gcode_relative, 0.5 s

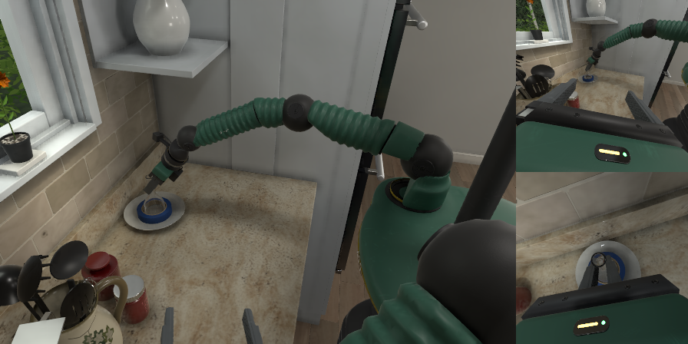R 800 -350 114, 59 -12 -80, -20 -98 0, 17. L 476 210 308, 30 -93 -21, -94 -25 -21, 110. Base. Camera 382 528 805, 7 -82 -56, -99 -11 3

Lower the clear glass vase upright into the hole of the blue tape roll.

T1 G91 G1 X0.3 Y0.2 Z-0.2 A0.0 B0.0 C0.0 S43.8
